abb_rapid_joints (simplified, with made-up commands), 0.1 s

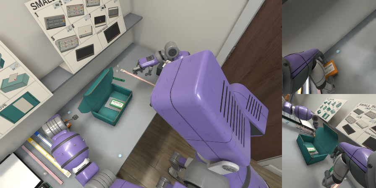R joints 58 48 4 109 80 -79 -21, 532 -265 980, 25 23 -94, 69 64 34, 30, tips 16 16 107, 16 77 107, 6 43 74, -10 40 66. L joints 92 18 -31 58 33 -72 7, 729 185 868, 0 0 -100, -99 15 0, 27, tips 16 -18 107, 17 -76 107, 6 -45 63, -10 -42 56. Torso joints 358. Base. Camera 228 208 1620, 30 -47 -83, -84 -54 0
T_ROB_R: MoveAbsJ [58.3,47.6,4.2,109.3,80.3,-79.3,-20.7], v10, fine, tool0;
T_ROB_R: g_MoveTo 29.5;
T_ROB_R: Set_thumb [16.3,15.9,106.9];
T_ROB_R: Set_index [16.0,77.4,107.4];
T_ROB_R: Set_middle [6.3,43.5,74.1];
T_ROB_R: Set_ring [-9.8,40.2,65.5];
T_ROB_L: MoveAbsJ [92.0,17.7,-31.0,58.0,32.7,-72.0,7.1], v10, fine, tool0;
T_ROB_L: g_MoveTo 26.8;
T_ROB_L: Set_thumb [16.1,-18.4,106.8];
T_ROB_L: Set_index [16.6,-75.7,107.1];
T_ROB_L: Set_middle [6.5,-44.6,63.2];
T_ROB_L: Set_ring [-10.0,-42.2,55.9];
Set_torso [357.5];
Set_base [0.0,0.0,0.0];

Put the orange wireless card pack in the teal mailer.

T_ROB_R: Set_thumb [15.9,16.4,106.9];
T_ROB_R: Set_middle [6.3,43.5,74.3];
T_ROB_R: Set_ring [-9.8,40.6,65.6];
T_ROB_L: MoveAbsJ [91.9,17.8,-31.0,58.7,32.8,-72.6,7.3], v30, fine, tool0;
T_ROB_L: g_MoveTo 11.7;
T_ROB_L: Set_thumb [16.8,-27.3,104.9];
T_ROB_L: Set_index [18.0,-65.9,104.4];
T_ROB_L: Set_middle [6.5,-44.6,63.1];
T_ROB_L: Set_ring [-9.9,-42.2,55.8];
Set_base [0.0,0.1,0.0];
